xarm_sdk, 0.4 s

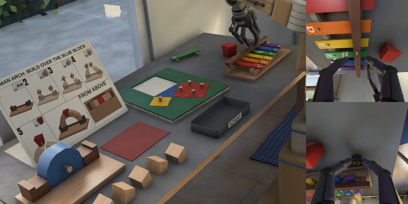R 451 -231 31, -23 12 -97, -35 -94 -4, 23, tips 0 -21 145, 0 19 146. L 398 -80 94, -3 -34 -94, 100 -7 0, 41, tips 0 29 146, 0 -29 146. Base. Camera -377 1477 749, 58 -67 -46, -79 -60 -13
right.set_servo_cartesian([450.8, -231.3, 30.9, -177.9, 14.7, -20.1])
right.set_gripper_position(157)
right.move_thumb(0.0, -21.0, 145.5)
right.move_index(0.0, 18.9, 145.8)
left.set_servo_cartesian([398.3, -80.2, 93.6, -179.8, 19.8, 85.8])
left.set_gripper_position(278)
left.move_thumb(0.0, 29.2, 146.0)
left.move_index(0.0, -28.6, 146.3)
base.move(0.0, 0.0, 0.0)

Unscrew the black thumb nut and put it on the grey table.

right.set_servo_cartesian([474.5, -254.5, 36.8, -178.3, -1.9, -8.2])
right.set_gripper_position(55)
right.move_thumb(0.0, -13.0, 143.5)
right.move_index(0.0, 7.9, 141.8)
left.set_servo_cartesian([398.1, -80.3, 93.6, -179.8, 19.8, 85.8])
left.set_gripper_position(281)
left.move_thumb(0.0, 29.4, 145.5)
left.move_index(0.0, -28.9, 146.3)
base.move(0.1, 0.0, 0.0)
